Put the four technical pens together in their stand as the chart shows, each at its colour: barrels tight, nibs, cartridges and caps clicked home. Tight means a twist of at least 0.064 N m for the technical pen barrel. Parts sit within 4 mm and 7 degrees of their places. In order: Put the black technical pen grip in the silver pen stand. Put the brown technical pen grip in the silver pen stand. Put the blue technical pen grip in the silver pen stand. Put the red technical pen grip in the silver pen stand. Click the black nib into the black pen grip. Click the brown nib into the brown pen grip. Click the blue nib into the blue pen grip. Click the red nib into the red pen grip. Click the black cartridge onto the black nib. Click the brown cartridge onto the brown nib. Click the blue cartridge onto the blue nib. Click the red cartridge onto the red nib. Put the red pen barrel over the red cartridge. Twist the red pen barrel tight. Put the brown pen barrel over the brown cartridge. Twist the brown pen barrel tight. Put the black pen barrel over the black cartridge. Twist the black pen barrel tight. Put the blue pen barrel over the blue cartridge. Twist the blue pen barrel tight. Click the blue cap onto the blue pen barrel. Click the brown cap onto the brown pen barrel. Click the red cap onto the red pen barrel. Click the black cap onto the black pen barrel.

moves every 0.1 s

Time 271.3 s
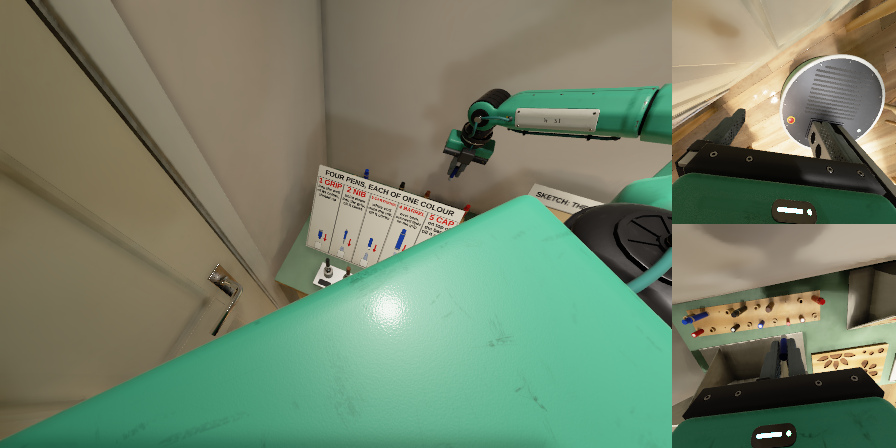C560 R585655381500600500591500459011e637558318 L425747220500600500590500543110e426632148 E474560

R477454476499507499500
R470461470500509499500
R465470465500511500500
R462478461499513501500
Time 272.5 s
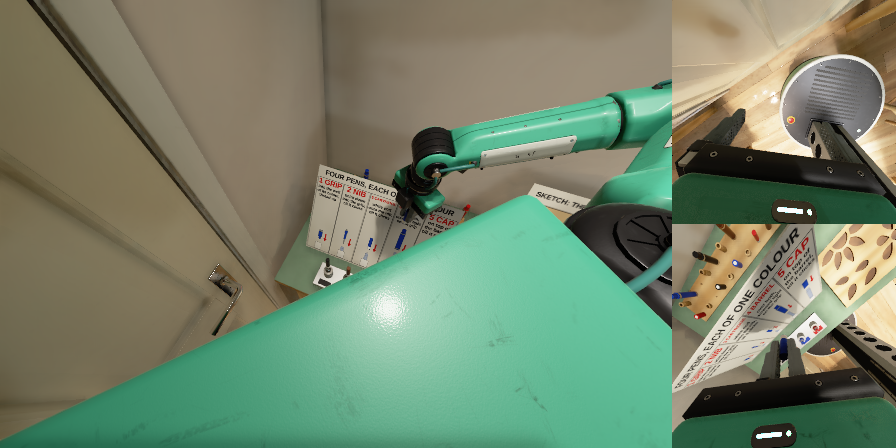C560 R542649337501600500548499412011e630561328 L425746220500600500590500543110e426632148 E474560

R469529465500518501500
R471533465500517501500
R475536466500515500500
R478539468500514500500e466533520
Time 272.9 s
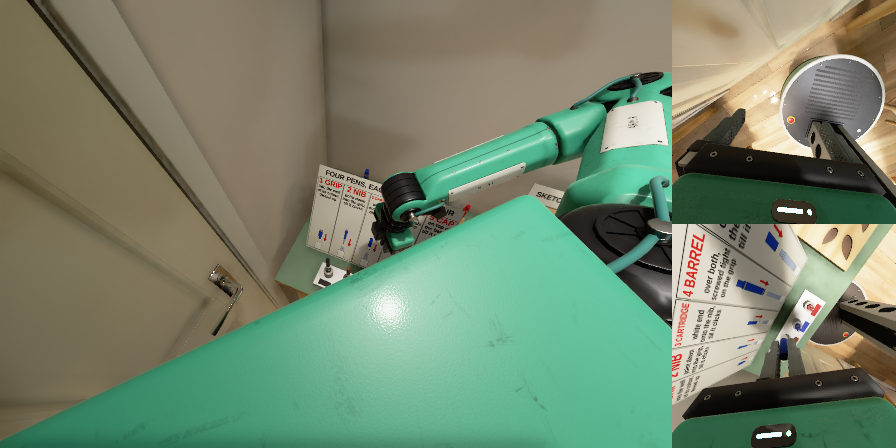C560 R530664323501600499526499403011e616573340 L425747220500600500590500543110e427632148 E474560

R481542470500512501500e468535514
R485544474500510501500e472536507
R490540481500507500500e479531502
R495533489e485523499
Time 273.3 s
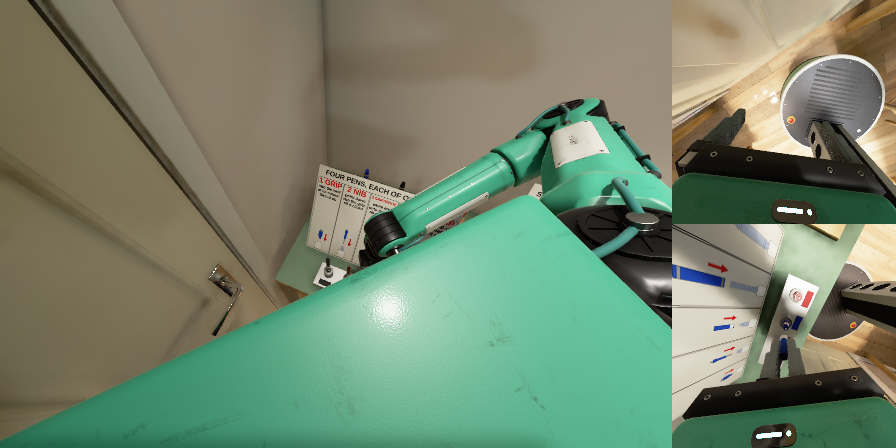C560 R524681314500600499513499401011e604587344 L425746219500600500590500543110e427632148 E474560

R498525495500501500500e491515499
R500518498e495509499
R500511499
R500506499
